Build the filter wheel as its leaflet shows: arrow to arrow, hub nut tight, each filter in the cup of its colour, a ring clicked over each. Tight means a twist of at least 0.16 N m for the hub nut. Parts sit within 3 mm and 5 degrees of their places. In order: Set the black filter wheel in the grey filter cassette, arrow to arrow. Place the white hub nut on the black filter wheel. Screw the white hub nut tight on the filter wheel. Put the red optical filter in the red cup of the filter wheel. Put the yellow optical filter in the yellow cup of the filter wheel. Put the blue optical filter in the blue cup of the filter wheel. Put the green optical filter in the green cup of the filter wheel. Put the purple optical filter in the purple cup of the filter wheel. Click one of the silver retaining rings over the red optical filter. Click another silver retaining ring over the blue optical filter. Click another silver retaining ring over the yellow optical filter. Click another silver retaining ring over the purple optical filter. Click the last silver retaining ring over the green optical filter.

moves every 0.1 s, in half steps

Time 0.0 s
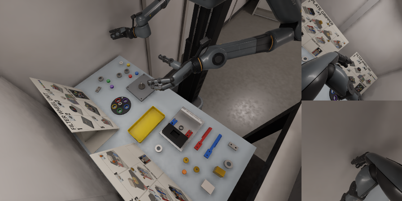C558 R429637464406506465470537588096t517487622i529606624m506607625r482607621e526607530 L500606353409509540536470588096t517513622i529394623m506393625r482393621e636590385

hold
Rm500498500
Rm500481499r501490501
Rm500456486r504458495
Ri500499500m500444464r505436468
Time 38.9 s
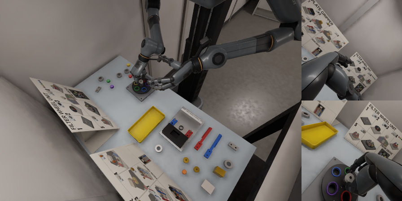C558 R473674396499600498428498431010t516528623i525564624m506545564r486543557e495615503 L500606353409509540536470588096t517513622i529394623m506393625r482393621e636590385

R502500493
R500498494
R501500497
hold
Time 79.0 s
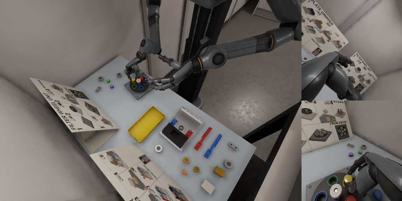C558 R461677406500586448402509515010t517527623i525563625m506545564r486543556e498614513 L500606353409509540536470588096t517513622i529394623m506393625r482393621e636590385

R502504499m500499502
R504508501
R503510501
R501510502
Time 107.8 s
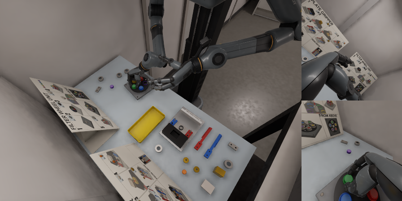C558 R462680393488594468412505547010t518527623i525563625m506544566r487542558e501616484 L500606352409509540536470588096t517513622i529394623m506393625r482393621e636590385

R500510500
R500500500t501508499i499493498r500500501
Ri499492498
Rm500501499r500500499
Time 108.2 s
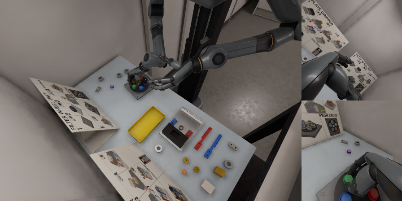C558 R462680393488594468412505547010t517527624i525563625m506544566r487542559e501616484 L500606353409509540536470588096t517513622i529394623m506393625r482393621e636590385

hold
Rt502508498
hold
Rt502507499i500493498m500500499
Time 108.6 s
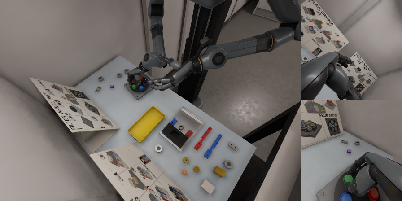C558 R462680393488594468412505547010t517527624i525563625m506545565r487542558e501616484 L500606353409509540536470588096t517513622i529394623m506393625r482393621e636590385

Rt501503499i500497499
Rt500499500i500501500m500500501
Rt500499500m500500501
Rt500498500i500502500
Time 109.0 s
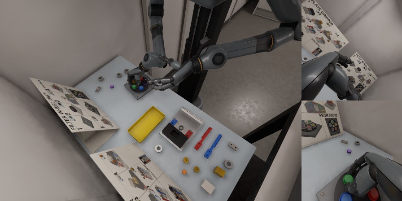C558 R462680393488594468412505547012t517526624i525564625m506545566r487542558e501616484 L500606353409509540536470588096t517513622i529394623m506393625r482393621e636590385

Rt500498500i500502500
R500498500t500495500i501505500r500500501
R500482500t500495500i501508500m500499504r500499504
R498462501t500497500m500500506r500499505
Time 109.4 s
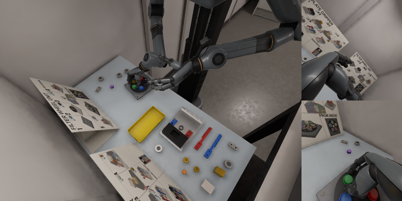C558 R462679393488594468412505547018t517522624i525569625m506545566r487542559e501616484 L500606352409509540536470588096t517513622i529394623m506393625r482393621e636590385

R488448502496502506500i500503500m500500506r500499505
R473442508488506513500m500500505r500499505
R459458515481512519500t500499500i500501500m500499504r500499504
R447484519480516522500i500501500
